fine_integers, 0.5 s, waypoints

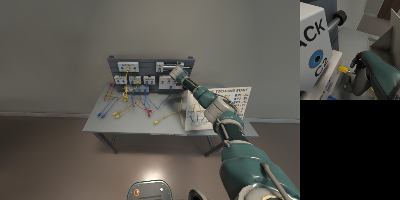R 738 -320 921, 45 3 -89, -12 -99 -9, 14, tips 17 27 107, 18 67 108, 6 44 74, -10 42 64, -22 39 59. Base. Head -5 48. Camera 134 -11 1450, 67 -6 -74, -9 -100 0
73777,-32007,92126,-29897,2144,-7141,1383,1707,2662,10704,1793,6732,10775,607,4357,7399,-998,4193,6388,-2151,3908,5896,0,0,0,-858,8363

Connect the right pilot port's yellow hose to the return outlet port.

73191,-31969,93147,-29900,2071,-7187,1334,1711,2581,10716,1721,6668,10770,608,4346,7457,-997,4086,6512,-2097,3924,5887,25,-5,0,-882,8363
